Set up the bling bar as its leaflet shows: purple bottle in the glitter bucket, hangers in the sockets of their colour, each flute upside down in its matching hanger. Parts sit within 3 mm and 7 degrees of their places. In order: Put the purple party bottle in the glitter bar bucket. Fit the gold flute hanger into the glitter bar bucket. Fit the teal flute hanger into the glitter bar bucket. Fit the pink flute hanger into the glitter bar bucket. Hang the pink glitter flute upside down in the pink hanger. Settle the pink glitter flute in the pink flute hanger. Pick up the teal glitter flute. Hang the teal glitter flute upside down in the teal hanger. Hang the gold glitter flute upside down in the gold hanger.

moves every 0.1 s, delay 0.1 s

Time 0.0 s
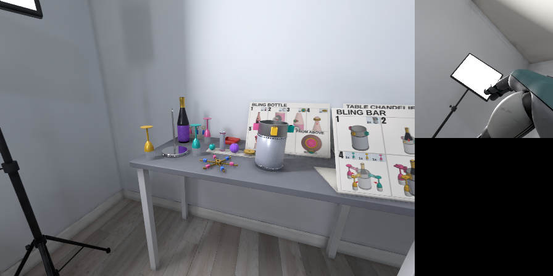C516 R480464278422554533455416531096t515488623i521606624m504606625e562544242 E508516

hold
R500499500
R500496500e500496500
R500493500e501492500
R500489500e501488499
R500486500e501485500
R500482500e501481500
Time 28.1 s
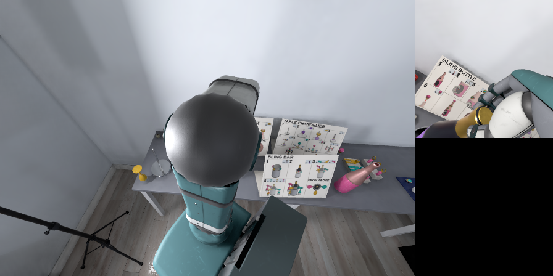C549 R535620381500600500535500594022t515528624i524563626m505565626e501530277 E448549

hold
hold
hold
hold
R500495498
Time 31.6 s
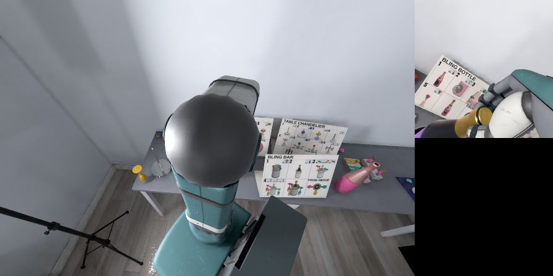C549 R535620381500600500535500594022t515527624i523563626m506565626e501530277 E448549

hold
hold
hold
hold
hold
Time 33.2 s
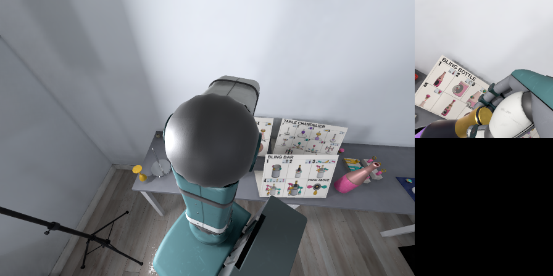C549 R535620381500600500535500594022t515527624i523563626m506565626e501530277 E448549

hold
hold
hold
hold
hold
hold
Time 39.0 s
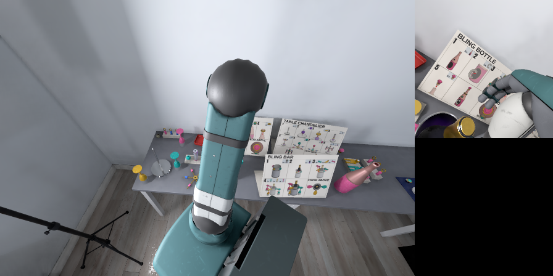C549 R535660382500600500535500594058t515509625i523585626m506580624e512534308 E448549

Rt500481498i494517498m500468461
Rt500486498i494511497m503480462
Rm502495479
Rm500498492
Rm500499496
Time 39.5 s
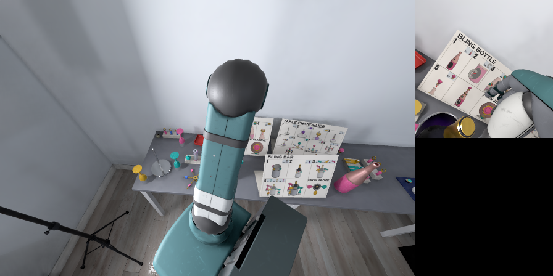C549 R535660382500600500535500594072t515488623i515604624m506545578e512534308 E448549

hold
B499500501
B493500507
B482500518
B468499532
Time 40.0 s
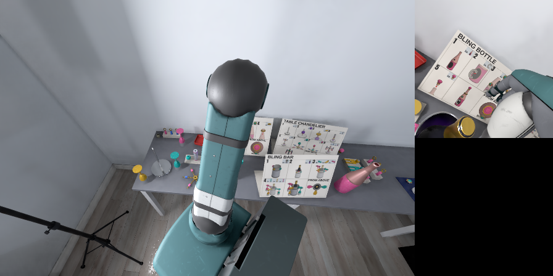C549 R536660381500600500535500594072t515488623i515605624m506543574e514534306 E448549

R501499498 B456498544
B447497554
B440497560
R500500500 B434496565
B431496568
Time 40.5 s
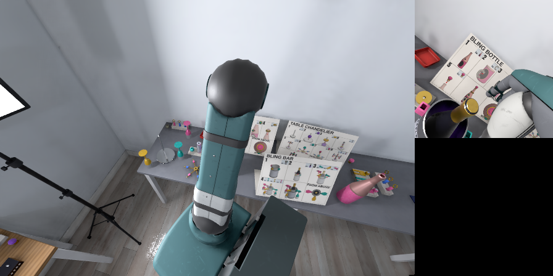C549 R535660382500600500534500594072t515488623i515605624m506543574e514534305 E448549

B431496569
B435496565
B440496560
B448497551
B458498540
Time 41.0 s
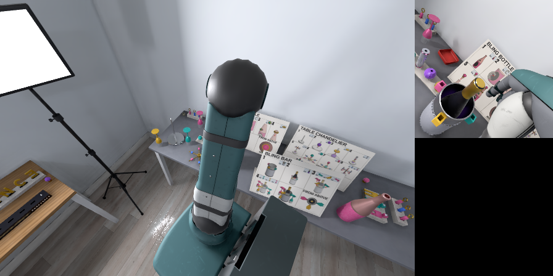C549 R535660382500600500534500594072t515488623i515605624m506543574e513534306 E448549

B470499529
B483499517
R499500502 B493499506
B494499503
R500500500 B487499506
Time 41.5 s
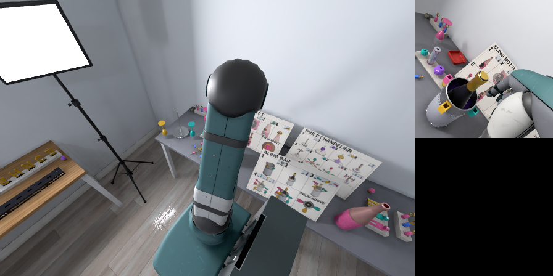C549 R535660382500600500534500594072t515488623i515605624m506543574e512534307 E448549

B477499510
B469499512
B462499514
B455499517
B448499520
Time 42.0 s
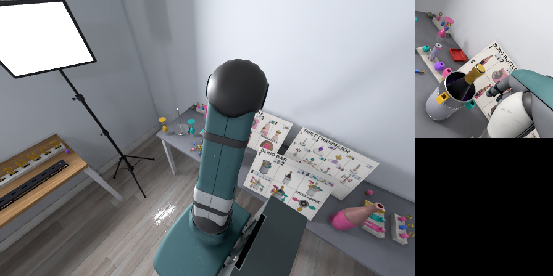C549 R535660382500600500535500594072t515488623i515605624m506543574e514534306 E448549

R501500499 B442499523
B437498526
B432498528
B429498529
B426498530
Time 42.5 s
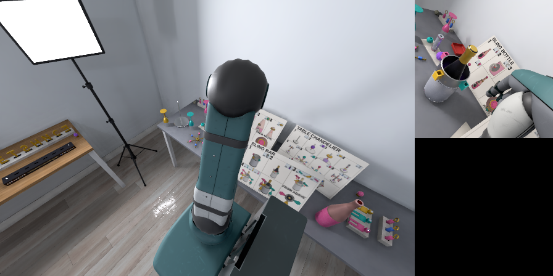C549 R535660382500600500535500594072t515488623i515605624m506543574e515534305 E448549

B425498532
B424498532
B425498532
R499500501 B425498532
B427498531
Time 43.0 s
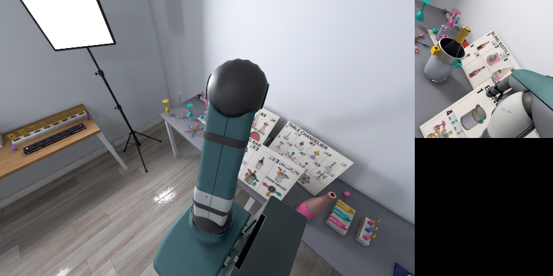C549 R535660382500600500535500594072t515488623i515605624m506543574e515534305 E448549

B430498530
B435498528
B439498526
B445498523
R500500500 B451499520
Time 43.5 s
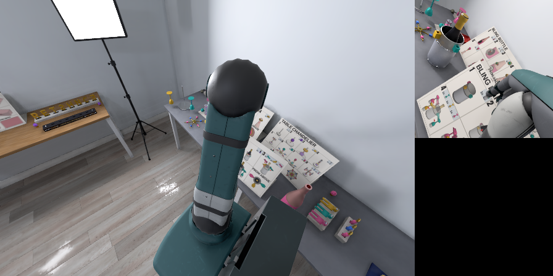C549 R535660382500600500534500594072t515488623i515605624m506543574e514534306 E448549

B458499516
R500500501 B465499513
B473499511
B481500506
B489500503
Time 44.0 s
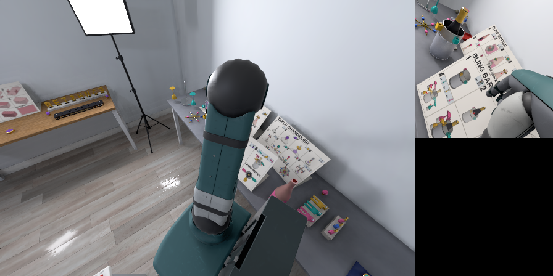C549 R535660382500600500535500594072t515488623i515605624m506543574e512534308 E448549

B494500499
B491500489
B482500474
B471501457
R503500498 B461502442
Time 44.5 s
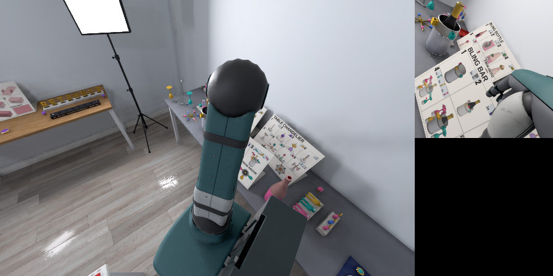C549 R536660381500600500535500594072t515488623i515605624m506543574e515534306 E448549

B454503430
B449503424
R501499499 B447504421
B447504421
B450504424
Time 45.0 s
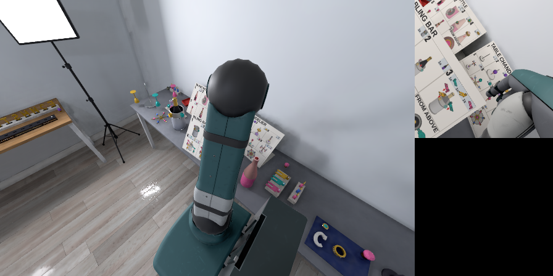C549 R536660382500600500535500594072t515488623i515605624m506543574e515534306 E448549

R499500500 B456503434
B463503445
B472502459
B482501475
R498500501 B494501490
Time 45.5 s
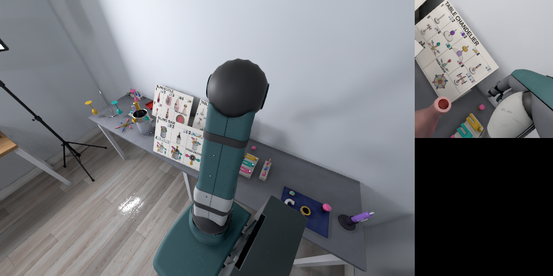C549 R535660382500600500535500594072t515488623i515605624m506543574e512534308 E448549

B508501489
B522501476
B536500458
R500501501 B547499443
B555498431
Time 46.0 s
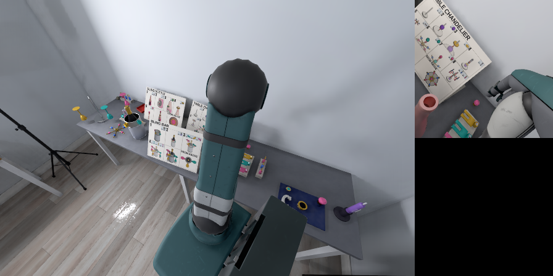C548 R535660382500600500535500594072t515488623i515605624m506543574e510534310 E448549

B560497425
B563496422
B562496423
B556497430
B548497440
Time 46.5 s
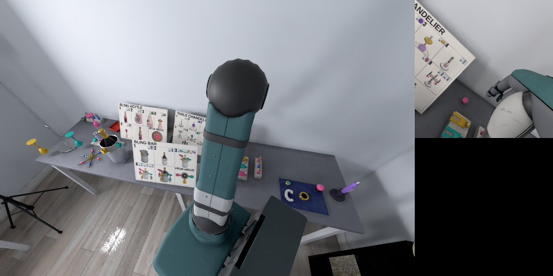C549 R536660382500600500535500594072t515488623i515605624m506543574e511534309 E448549

B538498453
B525499468
hold
R500499499
R501499498
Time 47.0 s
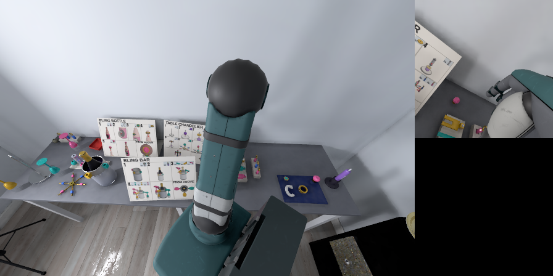C549 R536660381500600500535500594072t515488623i515605624m506543574e513534307 E448549

hold
hold
hold
hold
R504509504500499499500t500511502i500495502
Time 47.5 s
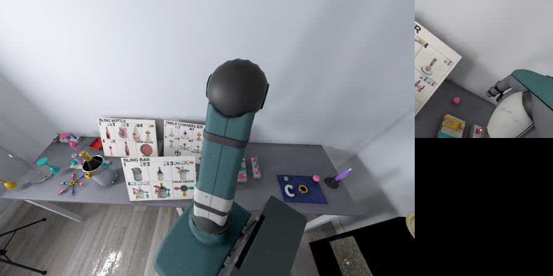C549 R535660382500600500535500594072t515488623i515605624m506543574e512534308 E448549

R508520510500497497500t500517501i500488501
R514533515499496495500t500515501i500488501
R517541517499495494500t500511500i500488500
R519547518499494494500t500512500i500489500
R521549518499494493500t500514500i500488500
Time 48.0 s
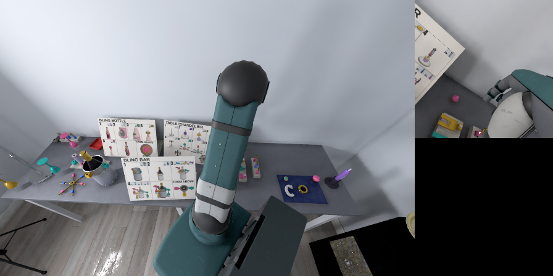C549 R541674388506600499528500596046t515506625i515590625m506543574e520544327 E448549

R523551518499493492500t500512500i500489500
R523552517499493492500t500510500i500488500
R523552517499494492500t500501500i500496500
R522550517500494493500t501512498i502487498m500500498
R521546516500495493500t500501499i500496499m500501500
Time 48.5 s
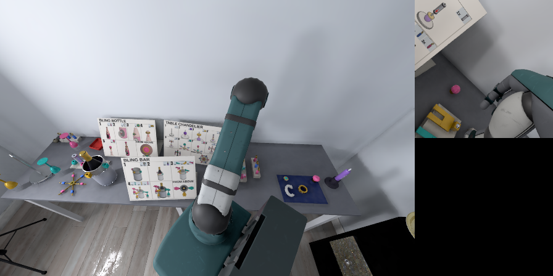C549 R553700397519598497517499598024t515520625i515574625m506543574e532566347 E448549

R520541515499495494500t501512497i501486497m500500498
R518535512499496495500t500497501i499503501m500500501
R516531510500496495500
R513526508500497496500
R510520507500498497500
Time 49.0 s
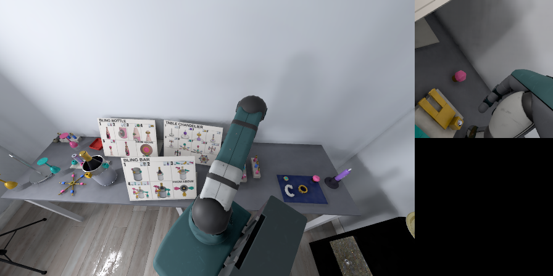C549 R563720403529596497509500600018t516524624i515570625m506543574e538584354 E448549

R506511504500499498500
R502504502500499499500
hold
hold
R500507500
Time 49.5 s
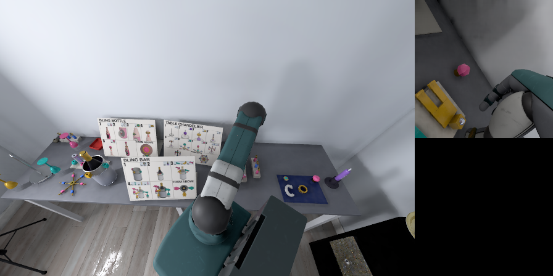C549 R565724405531595498508500600019t516523625i515571625m506543574e539588355 E448549

R499515500
R499519500
R500517501
R500515500
R500511500
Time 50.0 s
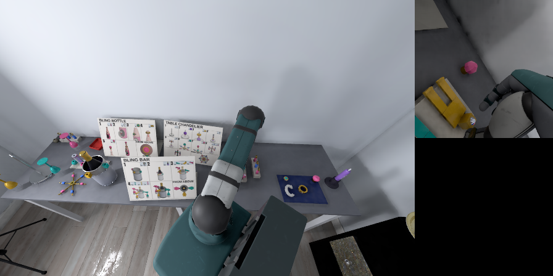C549 R565731405531595497508500600019t516523625i515571625m506543574e540595357 E448549

R500506500
hold
hold
hold
R500501500t500506500i500495500
hold
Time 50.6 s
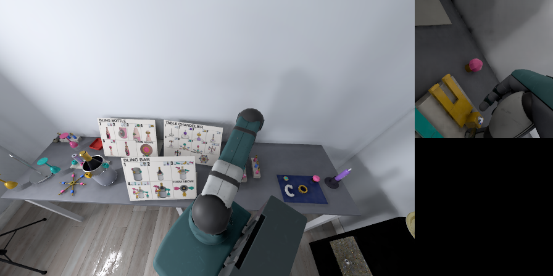C549 R565733405531595498508500600018t516524625i515570625m506543574e540597358 E448549

R500501500t500506500i500495500
R500501500t500505500i500495500
Rt499505500i500495500
R500501500t499505500i500495500
Rt499505500i500495500
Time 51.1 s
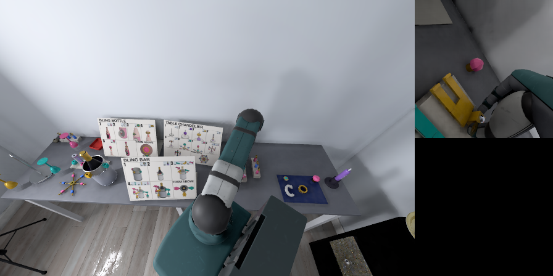C549 R565734405531595498508500600007t515531625i515563626m506543574e540597358 E448549

Rt500502499i500498499
Rt501508497i501492497m500500499
Rt502515495i503486495m500500497
Rt502519493i503482493
Ri503483494m500500497
R499498500t502518494m500500497
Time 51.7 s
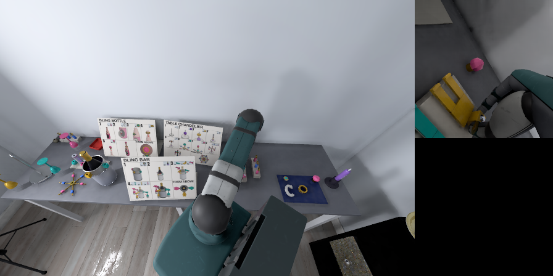C549 R565734405531595498508500600004t515533624i516561625m506543571e540597358 E448549

R499487500m500500497
R499474500m500500497
R495459499
R490449498500499500500m500500497
R484443495500498500500
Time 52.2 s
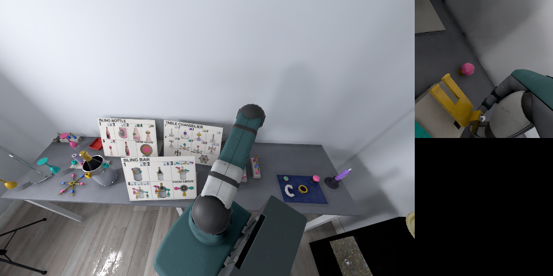C549 R563722405531595498507500600004t515534624i516561625m507544567e537583354 E448549

R478441493500497500500m500500497
R473441494499496501500
R469442496499494501500
R462448502499492500500m500501498
R453456508499490500500
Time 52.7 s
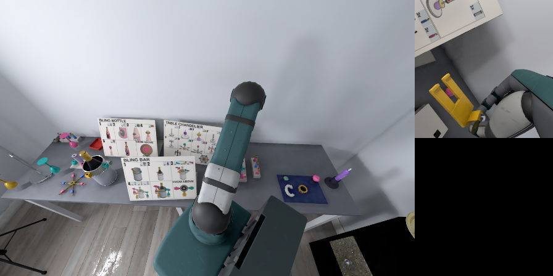C549 R551692403530595501499499600004t515534624i516561625m507544564e525557342 E448549

R444468515499488501500
R437478518500486501500
R433484518500486501500
R432486515500485501500
R432487513500485501500
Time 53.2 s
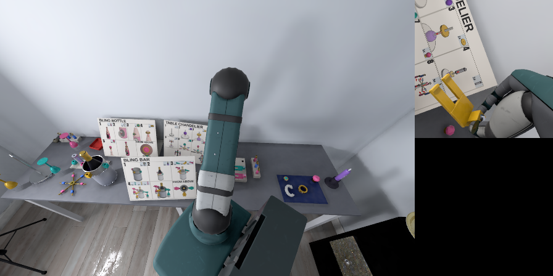C549 R522678410529595507477500597004t515534624i516561625m507545563e509549337 E448549

R431488510500485501500
R429490506499486501500
R428490501499485501500
R427491497500485501500
R427490494500485501500
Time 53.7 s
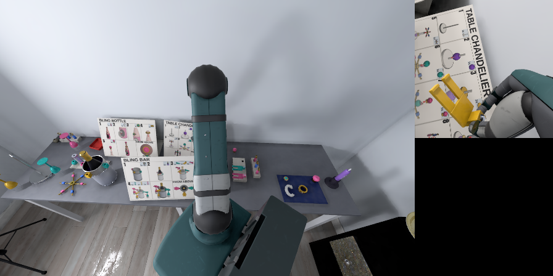C549 R488672413526596513453501588004t515534624i516561625m507545563e496547334 E448549

R428489490500486501500
R430488486500486501500
R432488481500486501500
R433489477499486501500
R434489474499486501500
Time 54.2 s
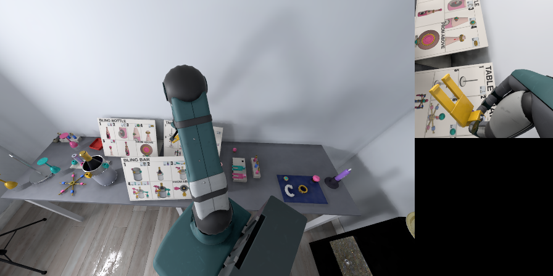C549 R455667407521596519432500574004t515534624i516561625m507545563e484545328 E448549

R434489473500486501500
R436489470500486500500t503517494
R438490468499486500500
R439490464499486500500
R441489461500486501500
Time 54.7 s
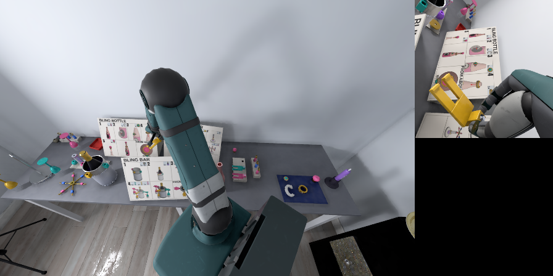C549 R424661394516596523417501555004t516534624i516561625m507545563e475544320 E448549

R443489457500486501500
R445490455500486501500
R446493454499486500500
R445497454499487500500
R443507459499488501500
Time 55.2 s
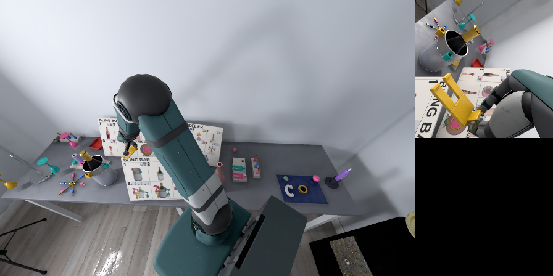C549 R397656373510596526406501533004t516534624i516561625m507545563e467543312 E448549

R442517466499489501500
R442527476499491500500
R444533485499493500500
R449536492500495501500
R455535497500496501500
